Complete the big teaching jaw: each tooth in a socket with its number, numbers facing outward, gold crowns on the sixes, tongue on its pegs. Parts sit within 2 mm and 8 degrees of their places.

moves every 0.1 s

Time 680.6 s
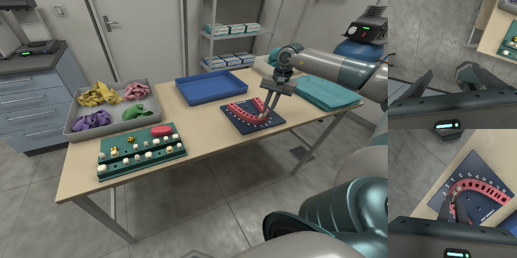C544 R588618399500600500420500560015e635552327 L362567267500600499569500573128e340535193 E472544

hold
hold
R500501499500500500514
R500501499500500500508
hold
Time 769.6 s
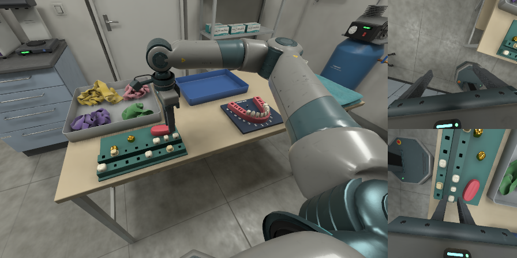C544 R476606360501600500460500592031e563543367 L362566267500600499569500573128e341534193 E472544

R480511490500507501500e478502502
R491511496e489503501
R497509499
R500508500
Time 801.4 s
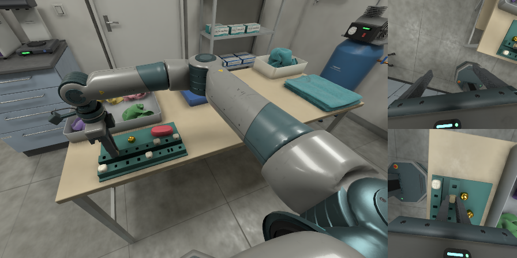C544 R426619341500600500464500593019e510551359 L362567267500600500569500573128e341535193 E472544

R503468500500502500500
R504457500500504500500
R511454504500507500500
R521458509500510500500
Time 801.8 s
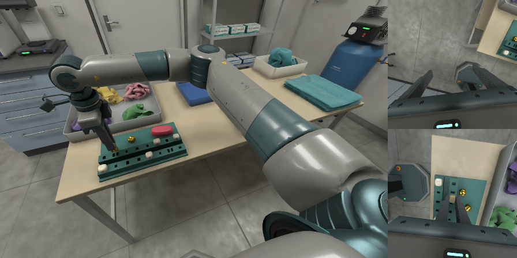C544 R428608341500600500468500595019e511544359 L362567267500600500569500573128e341535193 E472544

R536469518500513500500
R549480525500516500500
R559489530500517500500e558494516
R563494531499517500500e562495514
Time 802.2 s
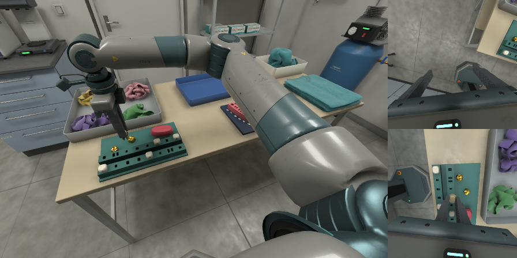C544 R441600349500600500484499599019e525539363 L363567267500600500569500573128e341535193 E472544

R565497531499517500500e562497511
R564498531500517499500e562500508
R564498532500518499500
R565498532500518499500
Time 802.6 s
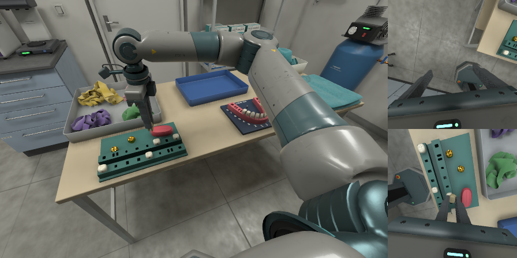C544 R462599359500600500504500600019e547539367 L362567267500600500569500573128e341535193 E472544

R566498532500518500500
R566497531500517500500
R565498531500517500500
R565500531500517499500
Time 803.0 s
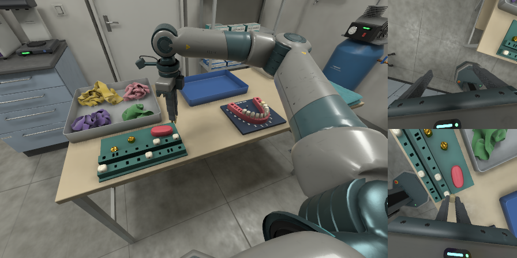C544 R484598370499600500524500597019e569540366 L362567267500600500569500573128e340535192 E472544

R565501530500517499500
R565501529500517499500e553504486
R564501529500517500500e551504484
R563501530500517500500e547503483
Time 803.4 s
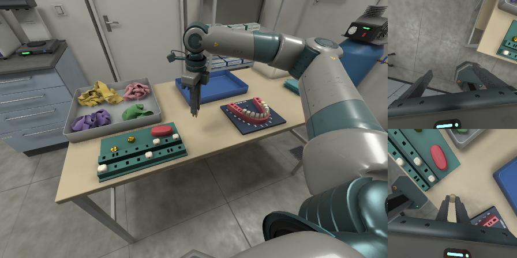C544 R505599380500600500543500590019e587542361 L362567267500600500569500573128e340535192 E472544

R563500530500518500500
R564498531500518499500
R564497531500518499500
R564498531501517499500
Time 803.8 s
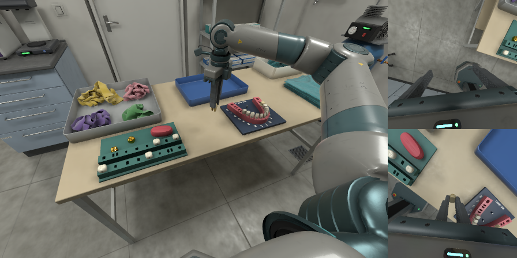C544 R526599390500600499561501579019e602544355 L362567267500600500569500573128e340535193 E472544

R564500531501517500500
R564502531501517500500
R562504530500517499500e523503485
R556507528500515499500
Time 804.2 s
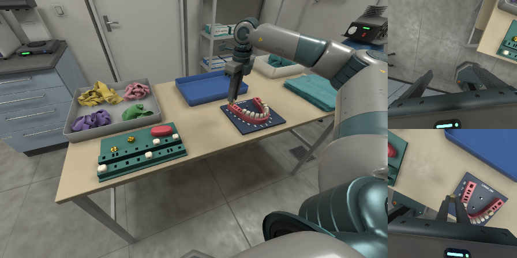C544 R544599400499600500574501568019e612546348 L362567267500600500569500573128e340535193 E472544

R543511522501513499500
R529515516501510499500
R516516508
R507514503
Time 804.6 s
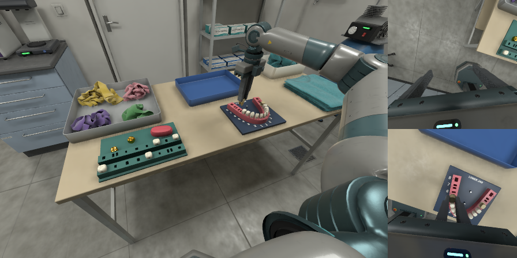C544 R558604407500600499583500556019e616547346 L362567267500600500569500573128e340535193 E472544

R502511500
R500510499
R499509498
R499507499
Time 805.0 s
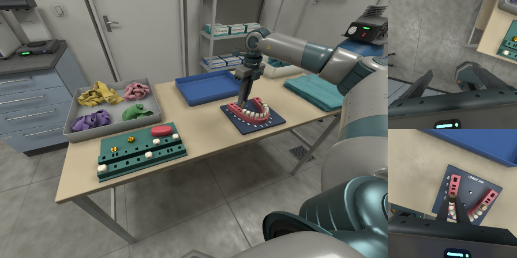C544 R559608407500600500583500555019e616549346 L362567267500600499569500573128e340535193 E472544

R500505499
hold
R501501499
hold
